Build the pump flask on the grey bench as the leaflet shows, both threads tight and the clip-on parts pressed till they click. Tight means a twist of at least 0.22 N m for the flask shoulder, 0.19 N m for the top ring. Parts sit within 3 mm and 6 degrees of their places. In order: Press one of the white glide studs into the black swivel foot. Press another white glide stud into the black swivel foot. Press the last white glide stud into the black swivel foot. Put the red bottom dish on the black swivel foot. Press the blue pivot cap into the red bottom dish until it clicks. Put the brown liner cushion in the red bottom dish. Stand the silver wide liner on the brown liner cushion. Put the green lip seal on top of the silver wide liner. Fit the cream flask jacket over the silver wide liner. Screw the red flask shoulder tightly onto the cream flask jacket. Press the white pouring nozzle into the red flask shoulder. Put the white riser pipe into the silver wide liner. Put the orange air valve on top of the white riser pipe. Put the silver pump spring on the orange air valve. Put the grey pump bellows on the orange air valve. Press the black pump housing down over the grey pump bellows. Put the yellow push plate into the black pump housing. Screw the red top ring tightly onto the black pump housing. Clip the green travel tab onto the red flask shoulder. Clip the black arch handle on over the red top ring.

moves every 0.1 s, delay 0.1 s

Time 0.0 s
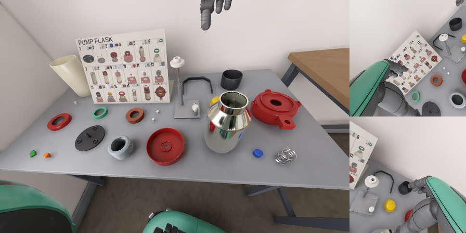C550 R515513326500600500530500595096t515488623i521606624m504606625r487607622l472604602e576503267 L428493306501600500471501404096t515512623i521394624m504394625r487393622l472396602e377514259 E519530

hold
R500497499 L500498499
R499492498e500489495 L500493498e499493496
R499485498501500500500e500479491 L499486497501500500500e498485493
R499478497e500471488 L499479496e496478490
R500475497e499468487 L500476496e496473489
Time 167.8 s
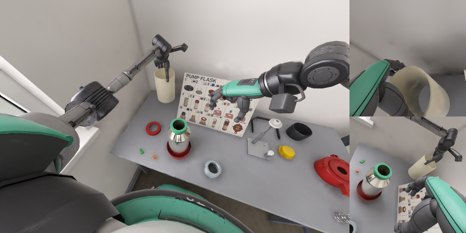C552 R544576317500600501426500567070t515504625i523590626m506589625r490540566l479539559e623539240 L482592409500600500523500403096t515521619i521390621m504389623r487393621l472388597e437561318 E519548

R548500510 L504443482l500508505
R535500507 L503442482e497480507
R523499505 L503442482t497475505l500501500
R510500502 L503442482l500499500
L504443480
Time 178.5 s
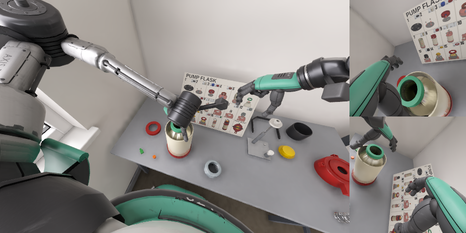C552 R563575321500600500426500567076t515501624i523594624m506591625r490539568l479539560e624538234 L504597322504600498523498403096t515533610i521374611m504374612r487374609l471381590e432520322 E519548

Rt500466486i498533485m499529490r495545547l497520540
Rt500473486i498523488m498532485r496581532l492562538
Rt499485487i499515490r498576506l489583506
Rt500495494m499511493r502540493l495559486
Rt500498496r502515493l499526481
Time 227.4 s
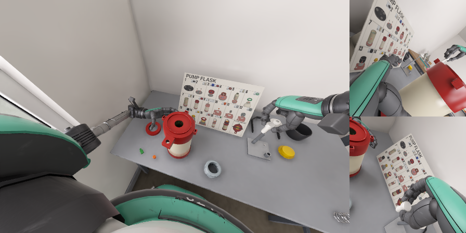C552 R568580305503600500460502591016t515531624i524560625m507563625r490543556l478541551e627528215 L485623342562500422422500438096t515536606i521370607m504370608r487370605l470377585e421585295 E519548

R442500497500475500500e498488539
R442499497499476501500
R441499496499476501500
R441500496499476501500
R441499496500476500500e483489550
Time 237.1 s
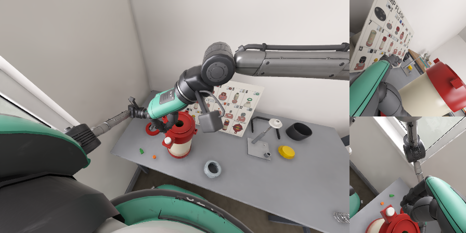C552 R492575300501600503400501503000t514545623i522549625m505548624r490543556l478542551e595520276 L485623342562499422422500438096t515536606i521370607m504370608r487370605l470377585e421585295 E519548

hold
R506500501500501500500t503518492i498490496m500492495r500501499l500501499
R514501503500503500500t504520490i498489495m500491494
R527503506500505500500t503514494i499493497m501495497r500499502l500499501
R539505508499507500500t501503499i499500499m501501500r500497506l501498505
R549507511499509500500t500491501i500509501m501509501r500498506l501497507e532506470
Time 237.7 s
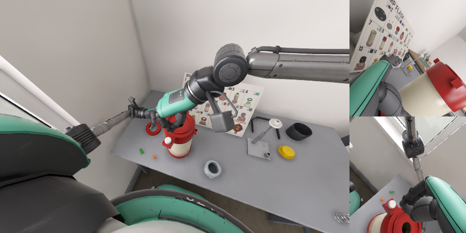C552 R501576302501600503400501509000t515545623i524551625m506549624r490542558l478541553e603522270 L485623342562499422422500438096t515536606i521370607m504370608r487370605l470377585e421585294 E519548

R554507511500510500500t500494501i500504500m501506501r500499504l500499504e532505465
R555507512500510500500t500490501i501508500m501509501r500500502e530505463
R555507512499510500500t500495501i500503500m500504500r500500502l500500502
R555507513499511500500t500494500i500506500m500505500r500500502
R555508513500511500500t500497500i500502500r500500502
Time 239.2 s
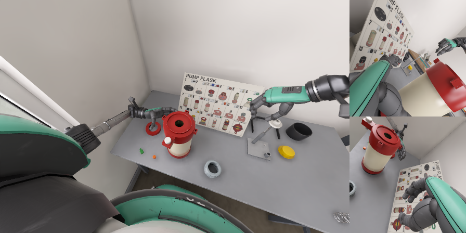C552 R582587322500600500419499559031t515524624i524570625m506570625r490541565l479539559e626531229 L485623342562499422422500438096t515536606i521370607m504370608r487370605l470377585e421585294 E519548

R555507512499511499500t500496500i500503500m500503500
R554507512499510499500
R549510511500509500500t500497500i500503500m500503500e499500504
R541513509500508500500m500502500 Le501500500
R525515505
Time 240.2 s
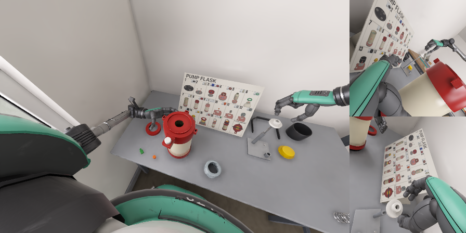C552 R610596328500600500432500573040t514519624i524575625m506574625r490541565l479539559e626534230 L485623342562499422422500438096t515536606i521370607m504370608r487370605l470377585e421585295 E519548

hold
R499504500
R498510500500500501500t501502500i500498500m500498500
R497518500t501505500
R498522501t500502500
R499521500t500503500i499498500m500498500
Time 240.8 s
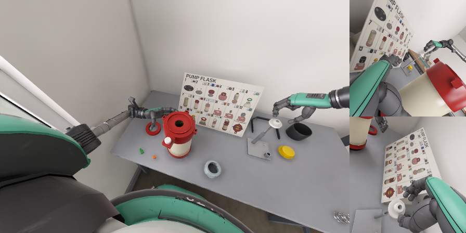C552 R609601328499600500432500573035t515522624i524573625m506573625r490541565l479539559e625536231 L485623342562499422422500438096t515536606i521370607m504370608r487370605l470377585e421585295 E519548

R500516500t500509499i499495499m500495499r500500498l500500498
R500508500t500499500i500499500m500499500r500500501l500500501
Rm500501500l500500501
Rt500494501i500502501
Rt500503501i500497501m500496501
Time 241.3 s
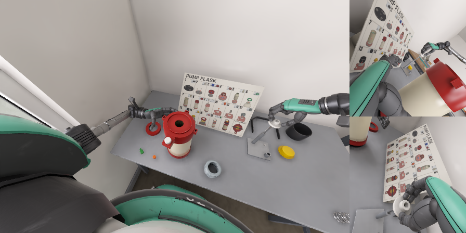C552 R609606328499600500432499573032t515523624i524570625m506571625r490541566l479539560e625538232 L485623342562499422422500438096t515536606i521370607m504370608r487370605l470377585e421585295 E519548

Ri500496500
Rt500506500i500495500m500495500
Rt500506500i500495500m500494500
Rt500501500i500495500
Ri500494500m500495500
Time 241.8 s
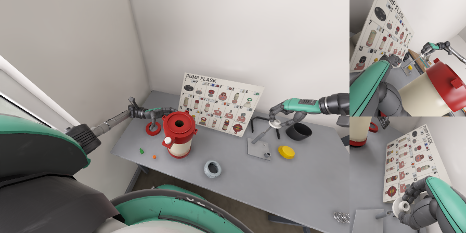C552 R609606329499600500432499573024t515526625i524565626m506565625r490541566l479539560e625538232 L485623342562499422422500438096t515536606i521370607m504370608r487370605l470377585e421585295 E519548

Rt500500499i500499500m500494500
hold
Rt501507499i500496499m500498499
Rt501511498i499494499m500497498r500500498l500500498
Rt501511498i499493499m500496498r500500497
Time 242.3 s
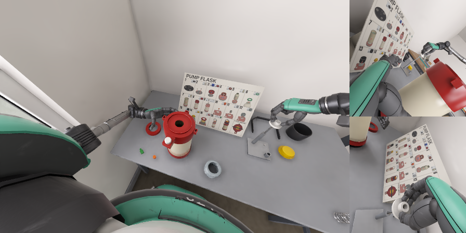C552 R609606329499600500432499573018t515528624i524562626m507559626r490541566l479539560e625538232 L485623342562499422422500438096t515536606i521370607m504370608r487370605l470377585e422585294 E519548

Rt501511497i499493498m499494497l500500497
R501497499t501512497i499492497m499493497r500500497e500495499
R501491499t501514496i499491497r500500497l501501498
R500479499t502514496m500493497r500500497l501501498
R500470499t502516496i498491497m500492497l500501498
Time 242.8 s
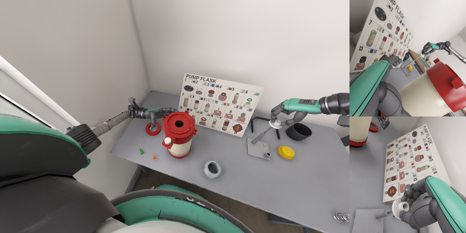C552 R609605328499600500432499573015t515529624i524561626m506559625r490541561l479540556e625536231 L485624342562499422422500438096t515536606i521370607m504370608r487370605l470377585e422585295 E519548

R500464499t502517495i498490497r500501498l500500498
R500464500
R499464500t502519494i498489496m499491496r499501498l500501498
R499465500
R500465500t503521493i497488496m500490495r500501498
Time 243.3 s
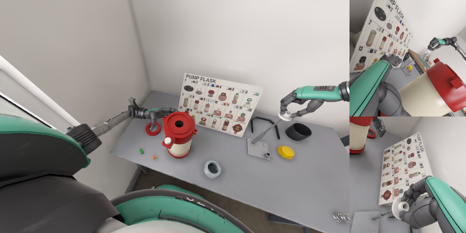C552 R609589328499600500432499573015t515530624i524560626m506558625r490542559l479541553e626533230 L485624342562499422422500438096t515536606i521370607m504370608r487370605l470377585e422585295 E519548

R500467500e500489500
R500474500
R500482500
R500491500t502516495i499491497m499494497r499501499l500500499
R500496499
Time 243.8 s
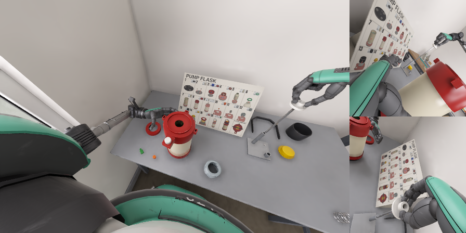C552 R609574328499600500432500573015t515530624i523561626m507558625r490543557l478541552e626528229 L485623342562499422422500438096t515536606i521370607m504370608r487370605l470377585e421585294 E519548

hold
hold
R500500500
R498497500
R495493500
R488483499500501500500t502517495i498490496m500493497
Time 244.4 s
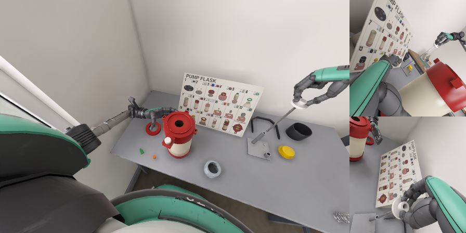C552 R609573328499600500432500573015t515530624i524561626m506558625r489543556l478541551e626528229 L485623342562499422422500438096t515536606i521370607m504370608r487370605l470377585e421585294 E519548

R481472499500502500500i498489496
R474462498500503500500t502518495
R469456498500503500500
R466455498500503500500e497485503
R464455498500503501500t503520493i497488496m499492496e497483504
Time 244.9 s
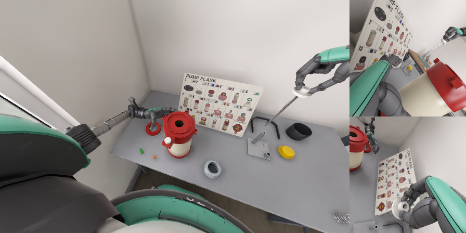C552 R596555327500600500435500576015t515530625i524560626m507558625r489543556l478541551e625523229 L485623342562499422422500438096t515536606i521370607m504370608r487370605l470377585e421585295 E519548

R461459497499503501500t503522493i497487496m499491496e496482506
R457463497499504501500t503522492
R453470497500504500500i498487495
R449476497500503500500
R446483496500503501500
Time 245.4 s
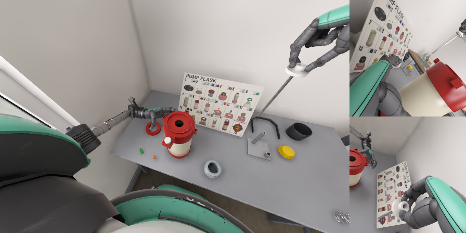C552 R574538326499600499440500580014t515530624i525561626m506558625r489543556l478541551e623515234 L485623342562499422422500438096t515536606i521370607m504370608r487370605l470377585e421585294 E519548

R444491496500503501500e492486515
R443495496500503501500e490484517
R443498496500503500500e488484520
R443499496500504500500e485482522
R443500496500503501500e483482523
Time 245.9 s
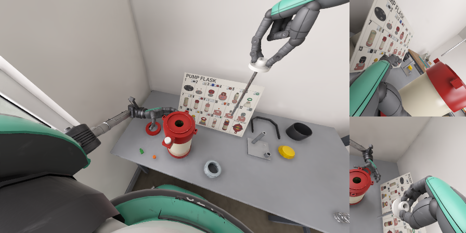C552 R549536323499600499444500583014t515530624i525560626m506558625r489543556l478541551e618509242 L485623342562499422422500438096t515536606i521370607m504370608r487370605l470377585e421585294 E519548

R443499496500503501500e480480524
R443499496500503501500e476480526
R443500495500503501500e472479526
R443499496500503501500
R446499496500503501500
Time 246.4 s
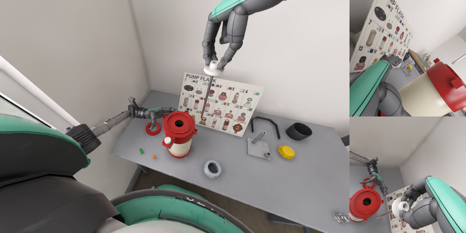C552 R518536321498600499450500586014t515530624i525560626m506558625r489543556l478541551e604497257 L485623342562499422422500438096t515536606i521370607m504370608r487370605l470377585e421585294 E519548

R450501496500503500500
R463505497
R480509498t502521493i497486495
R494510499501501501500
hold
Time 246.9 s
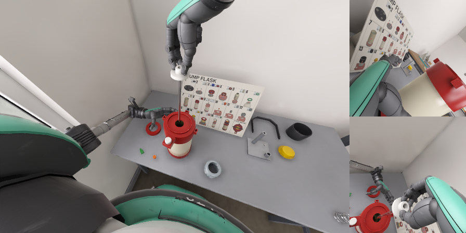C552 R502539320499600499452500588014t515530624i525560626m506558625r489543556l478541551e594493264 L485623342562499422422500438096t515536606i521370607m504370608r487370605l470377585e422585294 E519548

hold
hold
R500500500
R500501500
R501505501e499498499
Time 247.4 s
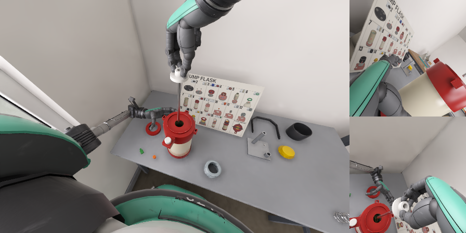C552 R502539320498600499453500588014t515530624i525560626m506558625r489543556l478541551e594493264 L485623342562499422422500438096t515536606i521370607m504370608r487370605l470377585e421585294 E519548

R501511502
R501522501
R500532500
R500539500
R500541500e498510508
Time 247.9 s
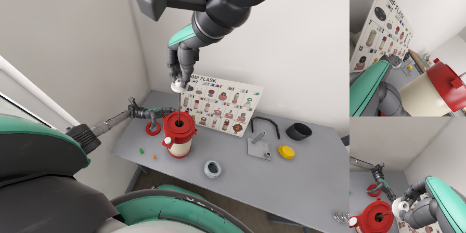C552 R503551320498600499453500588014t515530624i525560626m506558625r489543556l478541551e595496266 L485623342562499422422500438096t515536606i521370607m504370608r487370605l470377585e421585294 E519548

R500543500501500499500e499510508
R500543500e498511509
R499543500e498515511
R499543500e498515511
R500541500e498517511
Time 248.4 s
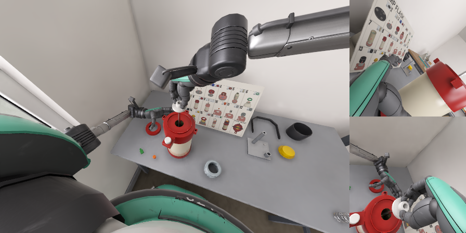C552 R502573320499600500453500588014t515530624i525560626m506558625r489543556l478541551e593502271 L485623342562499422422500438096t515536606i521370607m504370608r487370605l470377585e421585294 E519548

R500537499e498516510
R500528499e498514508
R500518499i496485495m500492497e499510505
R500509500e501505502
Re500502501
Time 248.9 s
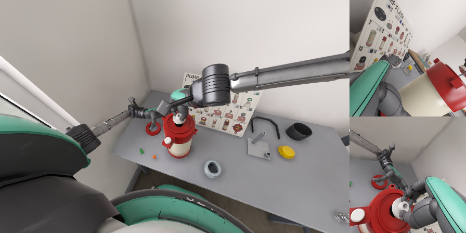C552 R502586320499600500453500588014t515530624i524561626m506558626r489543556l478541551e592508274 L485623342562499422422500438096t515536606i521370607m504370608r487370605l470377585e421585294 E519548

hold
hold
hold
R501503500501500501500
R501507500
R501510500
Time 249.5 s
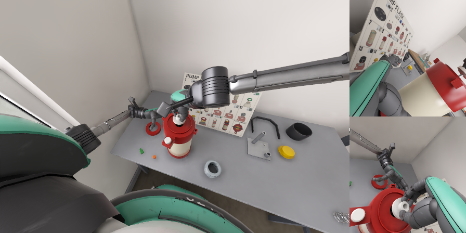C552 R503587320498600501453498588014t515530624i524561626m506558626r489543556l478541551e593510274 L485623342562499422422500438096t515536606i521370607m504370608r487370605l470377585e421585294 E519548

R500510500501500500500
R500510500
R500509499
R500505500
hold
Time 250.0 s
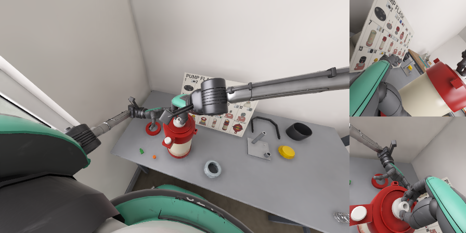C552 R503591320498600502453498588014t515530624i524561626m506558626r489543556l478541551e593513276 L485623342562499422422500438096t515536606i521370607m504370608r487370605l470377585e421585294 E519548

hold
hold
R500503500
R500506500e499499501
R500508500e497500502
R500507499e498503502
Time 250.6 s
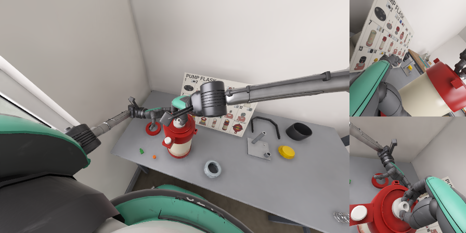C552 R503593320498600502453497588014t515530624i524561626m506558626r489543556l478541551e592513276 L485623342562499422422500438096t515536606i521370607m504370608r487370605l470377585e421585295 E519548

R501507499
hold
hold
R500504500
R500501499
R500498500
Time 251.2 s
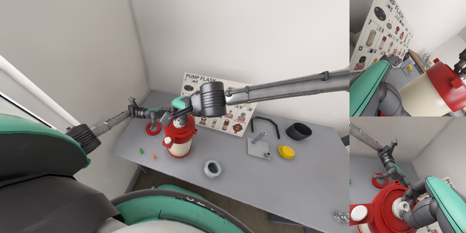C552 R503593321498600502453498588014t515530624i524561626m506558626r489543556l478541551e592513276 L485623342562499422422500438096t515536606i521370607m504370608r487370605l470377585e421585295 E519548

R501496500
hold
R500496499
hold
hold
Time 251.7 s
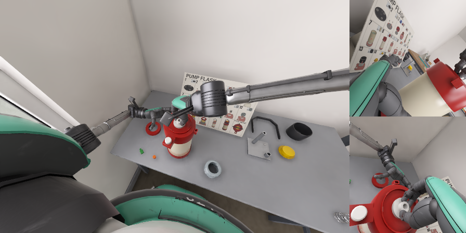C552 R503592320498600502453498588014t515530624i524561626m506558626r489543556l478541551e592513276 L485623342562499422422500438096t515536606i521370607m504370608r487370605l470377585e421585294 E519548

hold
Rt501521493i497484493
R500498500
R500499500
R500500499t501511497i499492497m500496498
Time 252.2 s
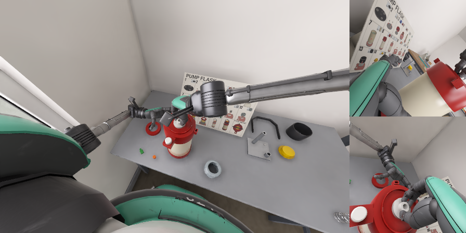C552 R503592320498600502453498588014t514530624i523560626m506558626r489543556l478541551e592513276 L485623342562499422422500438096t515536606i521370607m504370608r487370605l470377585e421585294 E519548

Rt501500500i500500501m500500501
Rt501499500i500501500m500501500
Rt500499500i500501500m500502500
Rt500499499i500502499m500502499
Rt500498500i500502500m500503500
Rt500493500i500509499m500510499r500498503l500499501
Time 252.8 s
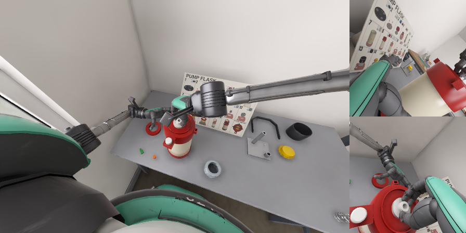C552 R503592320498600502453497588020t515528624i524564626m506561626r489543556l478541551e592513276 L485623342562499422422500438096t515536606i521370607m504370608r487370605l470377585e421585294 E519548

Rt500494500r500499503l501498505
Rt500497500i500505499r500498506l500499504
Ri500501500r500499504l501499503
Rr500500503
Rr500500502l501500502
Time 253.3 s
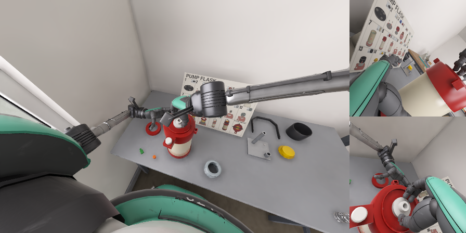C552 R503592320498600502453497588034t515522624i524571625m506571625r490541562l478539556e592513276 L485623342562499422422500438096t515536606i521370607m504370608r487370605l470377585e421585294 E519548

R500497500r500500502l500500502
R500491500r500500502
R500482500r500500502l500500502
R500473500
R500472500r500499501e501482492
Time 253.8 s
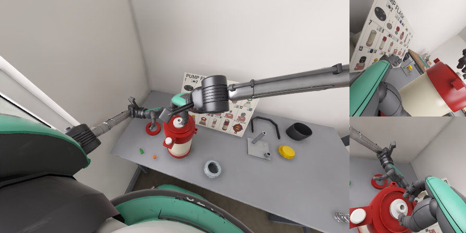C552 R503586320498600502453497588034t515522624i524571625m506571625r490541566l478539559e593510274 L485623342562499422422500438096t515536606i521370607m504370608r487370605l470377585e421585294 E519548

R500477500
R500487499
R500494499
R500498500
hold
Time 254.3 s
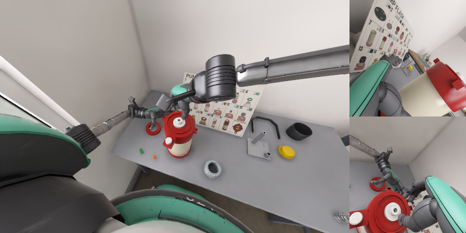C552 R503580320498600502453497588034t515522624i524571625m506571625r490540566l478539559e593505272 L485623342562499422422500438096t515536606i521370607m504370608r487370605l470377585e421585294 E519548

hold
L504494502503503502500
L510487504506505503500
L519475508512509506500
L526466510517513510500
L530457513522515512500
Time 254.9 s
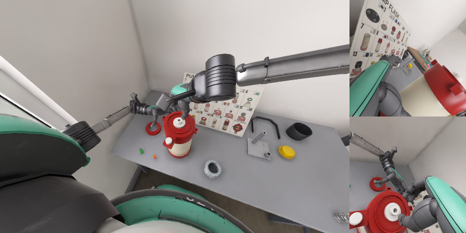C552 R503580320498600502453498588034t515522624i524571625m506571625r490540566l478539559e593506272 L489619343557508418418501443096t515536606i521370607m504370608r487370605l470377585e421583297 E519548

L530454512525514514500
L528454511527512514500
L524454510529510514500
L520455510529508513500e499468520
L519454509530507512500
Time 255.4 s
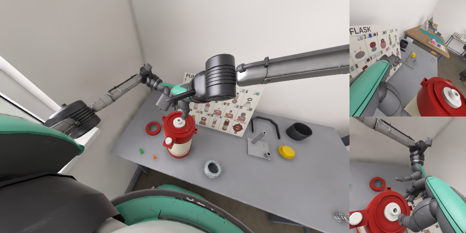C552 R503580320498600502453498588034t515522624i524571625m506571625r490540566l478539559e593505272 L502599350530553421407499464096t515536606i521370607m504370608r487370605l470377585e422570309 E519548

L517454509530505511500
L515454508531504511500
L513453507531503510500
L511453505532502508500
L510453504531501506500
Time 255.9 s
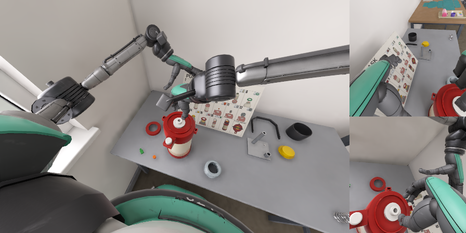C552 R503580320498600502453498588034t515522624i524571625m506571625r490540566l478539559e593506272 L509578356509590457404496471096t515536606i521370607m504370608r487370605l470377585e423556316 E519548

L508456503528501505500
L507466501522501503500
L504478500515500502500
L502489500507500501500
hold
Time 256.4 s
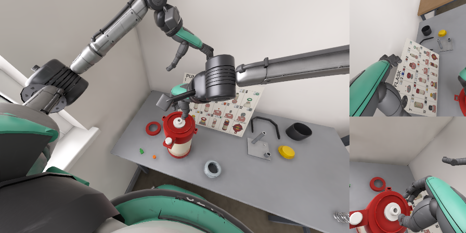C552 R503580320498600502453498588034t515522624i524571625m506571625r490540566l478539559e593506272 L512559359500600498404500472096t515536606i521370607m504370608r487370605l470377585e422546319 E519548

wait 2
L500500500
hold
B494497500
B485492501
B473485501
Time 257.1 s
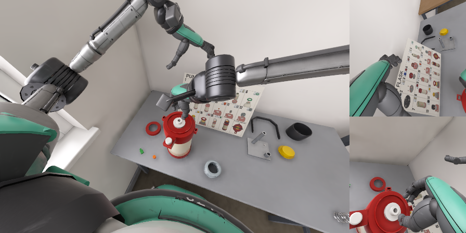C552 R503580320498600501453498588034t515522624i524571625m506571625r490540566l478539559e594505270 L513559359500600499404500472096t515536606i521370607m504370608r487370605l470377585e423546316 E519548

B464479501
B455474500
L501498495501500500500 B450471501
B447470501
B448470501
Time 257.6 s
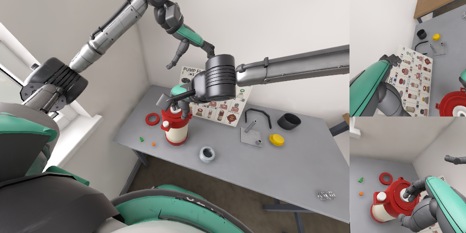C552 R503580320498600502453497588034t515522624i524571625m506571625r490540566l478539559e594506270 L513558359500600500404500472096t515536606i521370607m504370608r487370605l470377585e423546316 E519548

B451472500
B456475501
B464480501
B474486501
L499501504 B486492500
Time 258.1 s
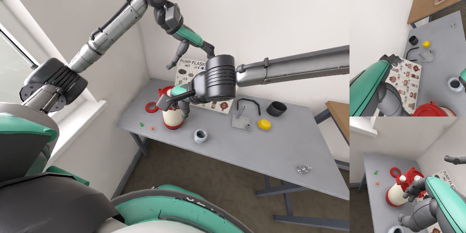C552 R503580321498600502453497588034t515522624i524571625m506571625r490540566l478539559e593506273 L512558359500600501404500472096t515536606i521370607m504370608r487370605l470377585e422546319 E519548

hold
hold
hold
hold
hold
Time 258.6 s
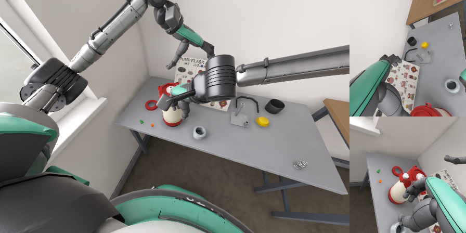C552 R503580320498600501453498588034t515522624i524571625m506571625r490540566l478539559e593506272 L512559359500600500404500472096t515536606i521370607m504370608r487370605l470377585e423546318 E519548

hold
Lt500498503i498504504m499509504r500502501
Lt501491509i496511510m499543506r500524509l500508508
Lt502484513i495518513m501573487r501570500l504544520
Lt499480513i496517511m502568468r502580473l508575500
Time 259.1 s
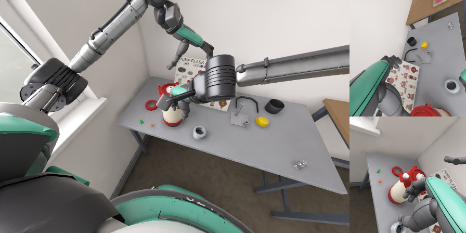C552 R503580320498600502453498588034t515522624i524571625m506571625r490540566l478539559e593506272 L513558359500600500404500472096t515533610i519374612m504387614r487377608l470379588e422546319 E519548

Lt501485508i498514507m501538465r502556456l507570465
Lt500492503l502535456
Lt500497501m501503492r501504484l502507476
Lm501502495r501501494
Lr501500498l501500498
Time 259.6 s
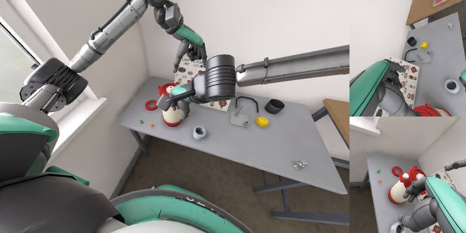C552 R503580320498600502453498588034t515522624i524571625m506571625r490540566l478539559e593506272 L512558359500600500404500472073t516513623i515394624m506455577r490459569l478461563e422546319 E519548

Lr500500498
hold
Ll500500498
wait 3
L494502500t500496501i500504501
L486506500t500493502i500507502
